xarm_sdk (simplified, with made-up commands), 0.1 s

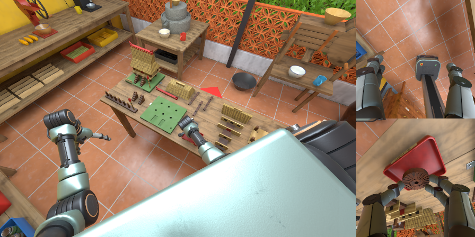R 451 -311 823, 8 -34 -94, 100 4 7, 45, tips 0 -31 145, 12 34 146, -12 27 146. L 545 237 1011, 0 0 -100, 0 -100 0, 126, tips 0 75 145, 12 -74 147, -12 -74 147. Base. Head -26 57. Camera 117 -31 1680, 48 -23 -84, -44 -90 0
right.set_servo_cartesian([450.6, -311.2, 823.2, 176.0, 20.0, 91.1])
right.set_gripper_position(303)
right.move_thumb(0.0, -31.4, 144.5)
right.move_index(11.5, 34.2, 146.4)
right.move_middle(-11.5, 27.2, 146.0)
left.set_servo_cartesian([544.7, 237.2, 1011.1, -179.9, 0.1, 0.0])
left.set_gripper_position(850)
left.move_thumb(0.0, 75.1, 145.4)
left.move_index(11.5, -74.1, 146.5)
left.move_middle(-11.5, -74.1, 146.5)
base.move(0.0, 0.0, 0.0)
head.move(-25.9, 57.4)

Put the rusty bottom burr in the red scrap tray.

right.set_servo_cartesian([454.0, -309.8, 804.3, 176.0, 20.0, 91.1])
right.set_gripper_position(205)
right.move_thumb(0.0, 3.6, 131.5)
right.move_index(11.5, 1.7, 136.3)
right.move_middle(-11.5, -0.3, 134.5)
base.move(0.1, 0.0, 0.0)
